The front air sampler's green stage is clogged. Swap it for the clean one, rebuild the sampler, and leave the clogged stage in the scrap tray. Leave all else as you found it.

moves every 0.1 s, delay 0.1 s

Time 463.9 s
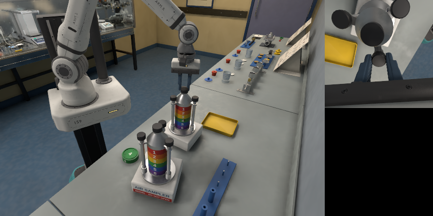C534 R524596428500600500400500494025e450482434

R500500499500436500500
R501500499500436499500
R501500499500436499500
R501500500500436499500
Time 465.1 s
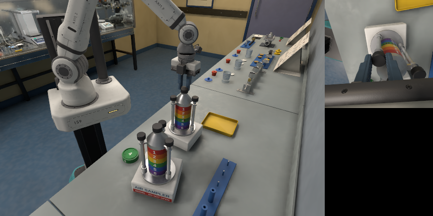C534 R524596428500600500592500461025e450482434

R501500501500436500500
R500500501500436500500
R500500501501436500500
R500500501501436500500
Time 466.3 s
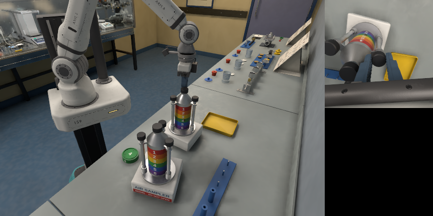C534 R525596428499600500529500596025e450482434

R500496500500529500500
R500492500500547500500
R500491500500558500500
R500492500500560500500
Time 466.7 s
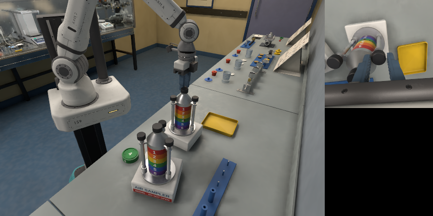C534 R525594428500600500576500565030e449482434

R500496500500560500500
R500498500500560500500
R499500500500560500500
R500500500500560501500
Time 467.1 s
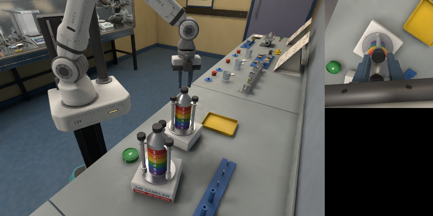C534 R525593428500600500599500487030e448481434

R500500500500560501500
R500500500500560500500
R500500500499560500500
R500499500500560500500
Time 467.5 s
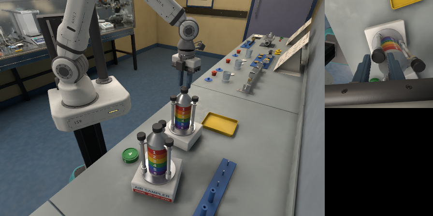C534 R524593428500600500556500417030e448481434

R500500500500560501500
R500500500500560501500
R500500500500560500500
R500500501500560500500
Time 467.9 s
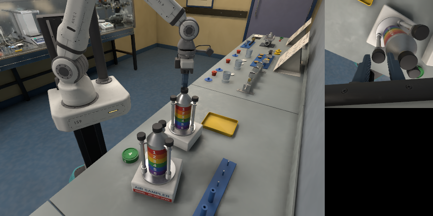C534 R525593428500600500476500403030e448481434

R499500500500560500500
R500499500500560500500
R500500500500560500500
R500500500500560500500
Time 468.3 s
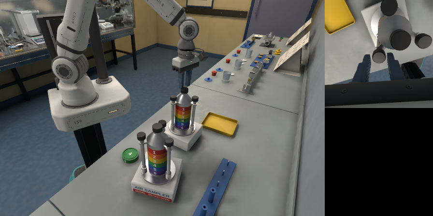C534 R525593428500600500412500453030e448481434

R500503500500560500500
R500505500500560500500
R500508500500561500500
R500509500500557500500
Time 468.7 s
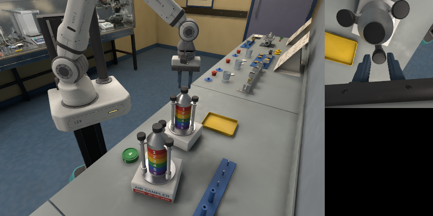C534 R525595428500600500406500534030e449482434

R500506500500537500500
R500502500500515500500
hold
hold
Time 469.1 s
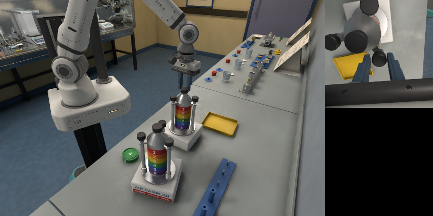C534 R525596428500600500422500563030e450482434

R500500500500496500492
R500500500500489500500
R500500500500470500500
R500499500500452500500
